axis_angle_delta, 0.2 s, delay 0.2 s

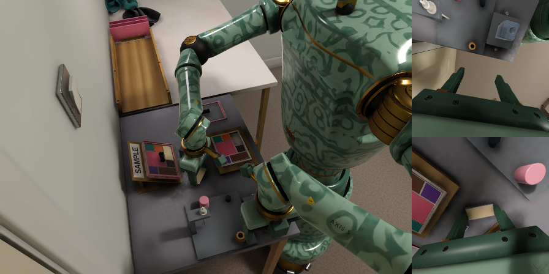R 473 33 18, 0 0 -100, 62 79 0, 58. L 381 300 132, 0 0 -100, -100 1 0, 70. Base. Camera 547 514 746, -14 -64 -76, -96 27 -5

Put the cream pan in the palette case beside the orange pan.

right position: -1.3 -0.9 3.0; rotation: -0.01 0.01 1.00 4.8; gripper: 4.8
base: 0.0 0.0 0.0
